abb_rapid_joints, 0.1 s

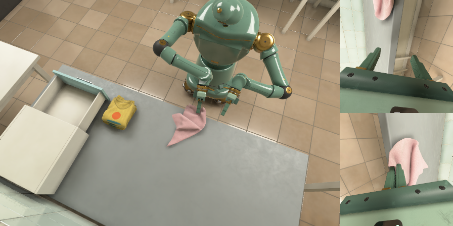R joints 126 13 -103 104 -159 85 159, 671 27 16, 76 15 -63, 62 9 78, 3. L joints 80 47 -61 135 48 -101 6, 627 167 8, 87 -10 -48, -47 9 -88, 74. Torso joints 76. Base. Camera 1147 67 1060, -35 -17 -92, -39 92 -2
T_ROB_R: MoveAbsJ [126.5,13.4,-103.1,103.8,-158.6,85.2,159.1], vmax, fine, tool0;
T_ROB_R: g_MoveTo 2.6;
T_ROB_L: MoveAbsJ [80.3,47.4,-61.3,135.0,48.4,-101.3,6.3], vmax, fine, tool0;
T_ROB_L: g_MoveTo 74.4;
Set_torso [75.8];
Set_base [0.0,0.0,0.0];

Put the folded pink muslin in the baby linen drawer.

T_ROB_R: MoveAbsJ [126.5,11.5,-102.7,102.0,-158.0,86.0,158.8], vmax, fine, tool0;
T_ROB_R: g_MoveTo 0.0;
T_ROB_L: MoveAbsJ [80.1,48.6,-61.0,135.6,48.4,-100.5,6.0], vmax, fine, tool0;
T_ROB_L: g_MoveTo 70.0;
Set_base [-0.2,0.0,0.0];
